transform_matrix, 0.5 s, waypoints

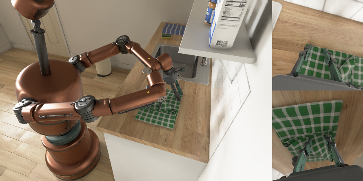R 756 94 944, -5 29 -96, -99 -15 0, 49. L 890 245 937, 48 -3 -88, -5 -100 0, 50. Camera 895 -621 1721, -25 70 -67, 95 33 -1
right matrix: 0.143 -0.989 -0.047 0.756 -0.945 -0.150 0.291 0.094 -0.295 0.003 -0.956 0.944; gripper: 0.049
left matrix: 0.876 -0.053 0.479 0.890 -0.045 -0.999 -0.029 0.245 0.479 0.003 -0.878 0.937; gripper: 0.050

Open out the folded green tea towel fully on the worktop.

right matrix: 0.143 -0.989 -0.047 0.757 -0.945 -0.150 0.291 0.095 -0.294 0.003 -0.956 0.936
left matrix: 0.877 -0.053 0.478 0.890 -0.045 -0.999 -0.029 0.245 0.479 0.004 -0.878 0.936
